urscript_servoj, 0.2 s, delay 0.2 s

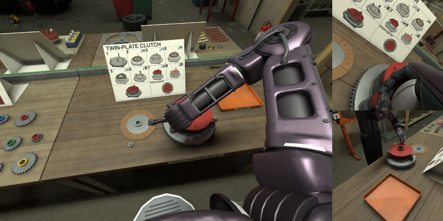R joints 106 34 -132 135 43 -79 131, 417 -116 976, 0 0 -100, 96 -29 0, 11, tips 13 26 104, 19 49 105, 5 51 105, -8 34 50, -17 33 45. Torso joints 733. Base. Head -13 52. Camera 125 -19 1447, 60 -14 -79, -23 -97 0
servoj([1.8581, 0.5848, -2.3116, 2.3648, 0.7423, -1.3786, 2.2843])
rq_move(219)
set_thumb([0.013, 0.026, 0.104])
set_index([0.019, 0.049, 0.105])
set_middle([0.005, 0.051, 0.105])
set_ring([-0.008, 0.034, 0.050])
set_little([-0.017, 0.033, 0.045])
set_torso([0.733])
set_base([0.000, 0.000, 0.0000])
set_head([-0.2310, 0.9070])

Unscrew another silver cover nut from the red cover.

servoj([1.8680, 0.8521, -2.3303, 2.3609, 0.5598, -0.9212, 1.5735])
rq_move(255)
set_thumb([0.013, 0.038, 0.101])
set_index([0.019, 0.045, 0.104])
set_middle([0.005, 0.044, 0.103])
set_ring([-0.008, 0.036, 0.047])
set_little([-0.017, 0.034, 0.044])
set_base([0.000, 0.000, 0.0004])
